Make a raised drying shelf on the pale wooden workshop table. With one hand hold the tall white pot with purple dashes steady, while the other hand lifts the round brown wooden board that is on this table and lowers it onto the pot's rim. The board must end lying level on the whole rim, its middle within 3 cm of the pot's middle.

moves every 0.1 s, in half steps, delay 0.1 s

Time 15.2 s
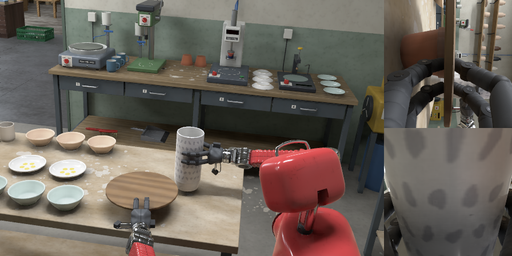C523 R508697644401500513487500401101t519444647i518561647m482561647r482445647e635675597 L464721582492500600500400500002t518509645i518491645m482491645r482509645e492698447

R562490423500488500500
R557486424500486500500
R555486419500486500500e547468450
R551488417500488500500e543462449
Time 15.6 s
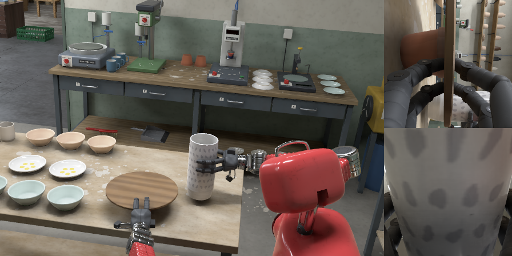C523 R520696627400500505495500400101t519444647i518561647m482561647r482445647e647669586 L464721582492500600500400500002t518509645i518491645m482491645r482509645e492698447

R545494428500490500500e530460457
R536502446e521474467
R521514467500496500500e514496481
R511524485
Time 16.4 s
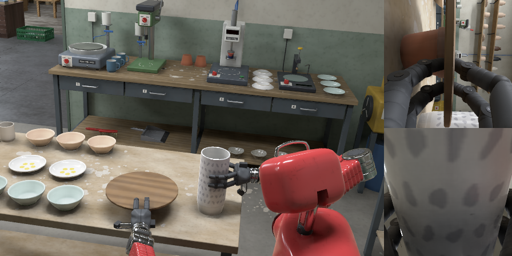C523 R528702614400499500500501400101t519444647i518561647m482561647r482445647e653667580 L464721582492500600500400500002t518509645i518491645m482491645r482509645e492698447

hold
R503496499 L501488498504500499500
R503498499 L503480499510500501500
L506468495518500502500
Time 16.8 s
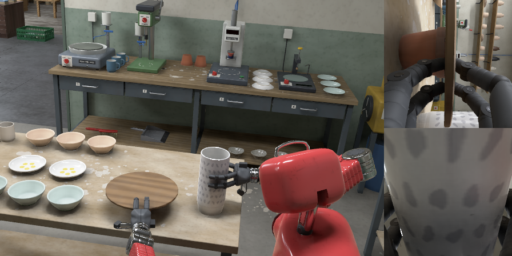C523 R528702614400500500500501400101t519444647i518561647m482561647r482445647e653667580 L464719582492497600500400497002t518509645i518491645m482491645r482509645e492699447

L511460491525500501500
L520444477527504502500i500538472m500538472
L527428467527506502500i500537473m500537473r500458468
L528406477520510502500
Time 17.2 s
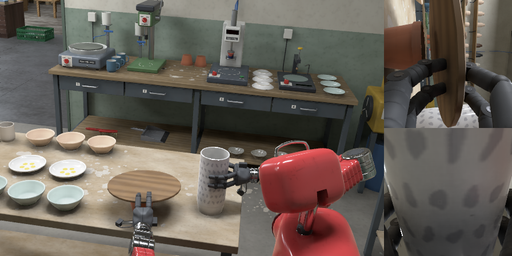C523 R528702614400500500500501400101t519444647i518561647m482561647r482445647e653667580 L468708577494479598501402479002t518510645i518492644m482492644r482510646e490704441

L525392495510512501500
L522386505504514501500
L522386505502514501500
L527388506502514501500
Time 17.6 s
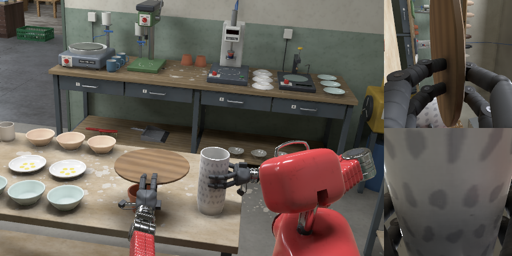C523 R528702614400500500500501400101t519444647i518561647m482561647r482445647e653667580 L473685577504476597499403476002t518510645i518492644m482492644r482510646e487688440

L537400509504512499500
L560436515504512499500
L584472520504514501500
L595494523502514501500t500471481i500537474m500537474r500458467
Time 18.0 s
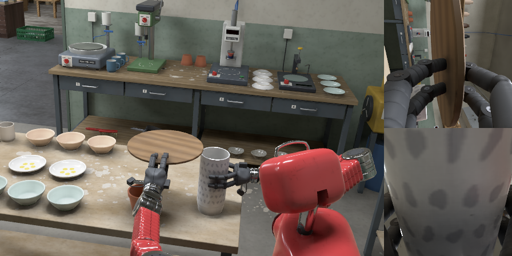C523 R528702614400500500500501400101t519444647i518561647m482561647r482445647e653667580 L485672581513476596496403476002t518510645i518492644m482492644r482510646e488679443

L601500525502514501500
L604504522502514501500
L599504518503512499500
L589502517503512499500
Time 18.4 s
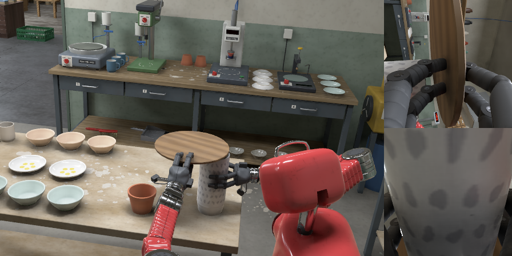C523 R528702614400500500500501400101t519444647i518561647m482561647r482445647e653667580 L508673586523476594494403477002t518510645i518492644m482492644r482510646e491684448

L576498517504510501500
L560498516504508501500
Ri501439490m501439490r501555490 L543498511503506499500
L522496505
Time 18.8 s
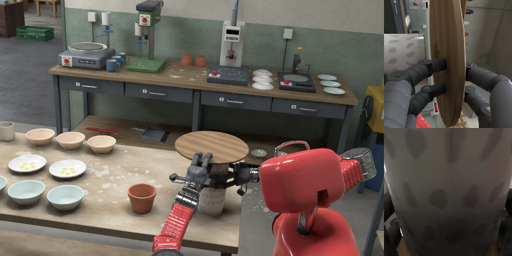C523 R528702614400500500500501400101t519444647i518561647m482561647r482445647e653667580 L521674590529475593492403476002t518510645i518492644m482492644r482510646e494686453

Li500536475m500537475r500458466
hold
hold
L503504499497500501500
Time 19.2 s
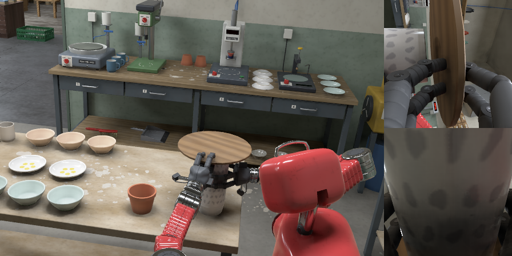C523 R528702614400500500500501400101t519444647i518561647m482561647r482445647e653667580 L522674590529475592492403477002t518510645i518492644m482492644r482510646e494686454

L504514499493500502500
L506516500493500502500
L506514500495500503500
L504508501497500501500
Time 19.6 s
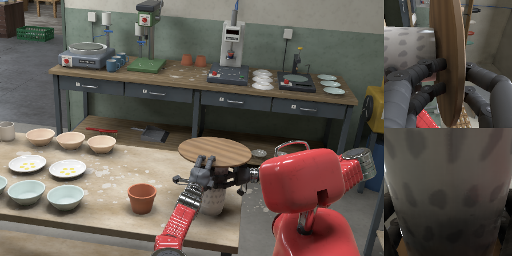C523 R528702614400500500500501400101t519444647i518561647m482561647r482445647e653667580 L523679590529481594494402482002t518510645i518492644m482492644r482510646e494686453

L502504501
L503500499500500500500
hold
hold
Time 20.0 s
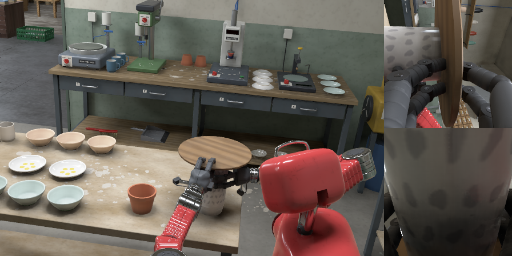C523 R528702614400500500500501400101t519444647i518561647m482561647r482445647e653667580 L523680590529482594494402483002t518510645i518492644m482492644r482510645e494686453

L503496499497500501500t500477486i500528484m500529483r500466477
Lt500492496i500511496m500511496r500487494
Lt500501500i500501500m500501500r500500501
Li500500499m500499500r500501500
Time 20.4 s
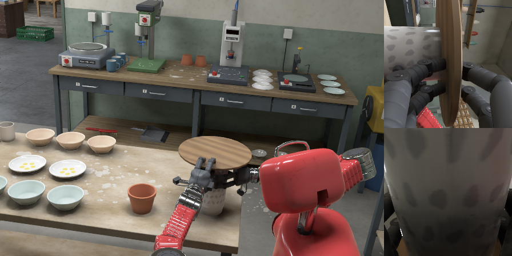C523 R528702614400500500500501400101t519444647i518561647m482561647r482445647e653667580 L523680590529483594495401484004t518512646i518491645m482491645r482511646e494685453

Li500500499
Lt500500499i500500499r500500499
L502496501t500502500i500499500m500499500r500501499
Li500499500m500499499
L501496498t500501500
L499496489t500504500i500494500m500494500r500505500
L497496476t500509501i500490502m500490502r500509501
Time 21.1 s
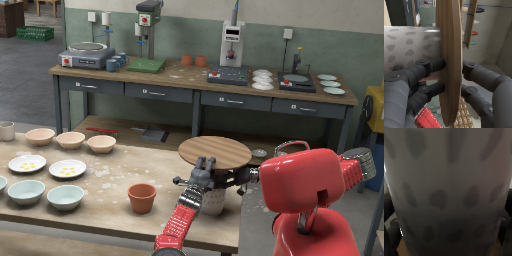C523 R528702614400500500500501400101t519444647i518561647m482561647r482445647e653667580 L523680590529483594495401484010t518514646i518489644m482488644r482513645e493686452

L492496460t500512501i500486502m500486502r500513501
R504496499 L485496447t500513501i500485502m500485502r500514501
R504488501 L482496436t500513500i500485501m500486501r500514500
R501478503 L482496431t500510500i500488500m500488500r500511500
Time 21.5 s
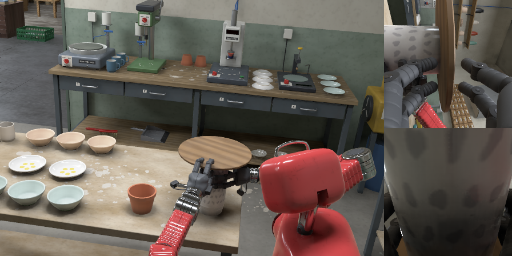C523 R528702614400500500500501400101t519444647i518561647m482561647r482445647e653666580 L520680580529483594495401484037t518528647i518474646m482474646r482527647e488690442

R492464512 L483496434i500492500m500492500e477516440
R476458522 L487492441
R458472541500506500500e473514533 L489494455
R441486561500510500500e462536549 L492494466
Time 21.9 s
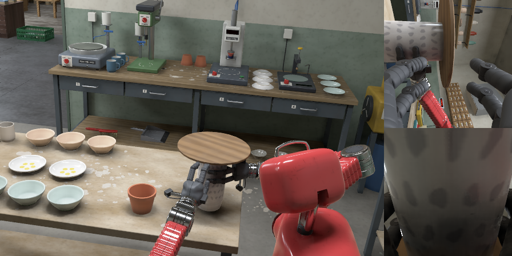C523 R524697618400500500500501400101t519444647i518561647m482561647r482445647e649666584 L516679567529483594495401484055t518536647i518465646m482465646r482535646e484693429

R435490568500512500500 L496494478
R432488571500514500500 L498494485
R432488571500514500500
R431490573500512500500t499531499i501439490m501439490r501556490
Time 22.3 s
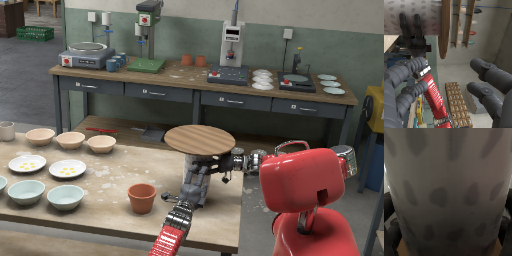C523 R509697634400500509491500400101t519444647i518561647m482561647r482445647e637673596 L514679563529483594495401484055t518536647i518464646m482464646r482535646e483692426

R432492571500512500500e436538545
R432490569502514501500e438540539
R435486568502514501500
R432486569500514500500
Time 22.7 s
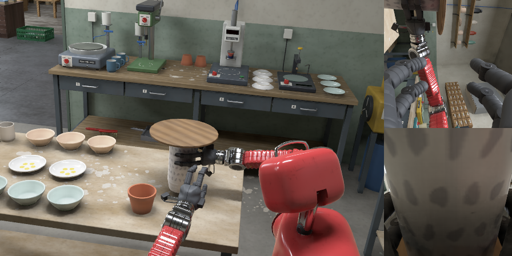C523 R494698650402500518482500402101t519444647i518561647m482561647r482445647e622680605 L514679563529483594495401484055t518536647i518464646m482464646r482535646e483692426

R432486571500514500500
R434486570500514500500i501439490m501440490r501556490
R436486570502514501500
R437488568502514501500i501440490m501440490r501556490
